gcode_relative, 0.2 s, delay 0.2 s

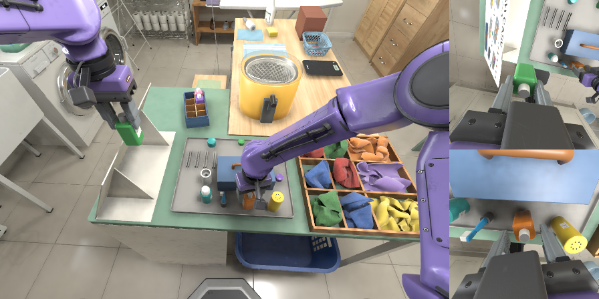R 414 -82 87, -1 0 -100, 25 -97 0, 56. L 453 223 381, 0 0 -100, 0 -100 0, 38. Base. Head 0 52. Camera 126 1 699, 62 0 -79, 0 -100 0

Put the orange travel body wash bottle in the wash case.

T1 G91 G1 X-0.4 Y0.2 Z-0.8
T2 G91 G1 X0.0 Y0.0 Z0.0 A0.0 B0.0 C0.0 S28.3
